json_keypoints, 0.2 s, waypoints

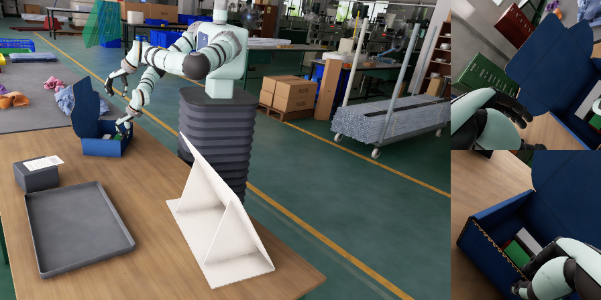R 435 92 862, -14 3 -99, 96 -24 -14, 0, tips 13 32 105, 18 42 105, 2 42 105. L 461 193 1092, 0 0 -100, -93 38 0, 32, tips 12 -17 104, 18 -61 105, 4 -62 105. Base. Camera 479 1553 1462, -32 -86 -40, -95 30 10
{"right": {"points": [451.1, 88.5, 980.8, 425.3, 94.4, 863.3, 444.5, 89.7, 860.5], "thumb": [13.1, 32.2, 104.6], "index": [17.8, 42.0, 105.5], "middle": [2.4, 42.3, 104.6]}, "left": {"points": [460.6, 193.3, 1211.6, 436.8, 202.9, 1091.6, 484.9, 183.5, 1091.7], "thumb": [12.4, -17.1, 104.3], "index": [17.5, -61.4, 104.8], "middle": [3.6, -61.7, 104.9]}, "base": [0.0, 0.0, 0.000]}

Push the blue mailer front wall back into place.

{"right": {"points": [451.1, 88.6, 981.0, 425.3, 94.5, 863.5, 444.5, 89.8, 860.7], "thumb": [19.0, 70.1, 79.2], "index": [14.9, 16.8, 90.0], "middle": [4.3, 30.5, 97.3]}, "left": {"points": [460.6, 193.2, 1211.7, 436.8, 202.9, 1091.6, 484.8, 183.4, 1091.7], "thumb": [12.6, -17.3, 104.4], "index": [17.5, -61.7, 104.8], "middle": [3.7, -61.8, 104.9]}, "base": [0.1, -0.1, 0.000]}
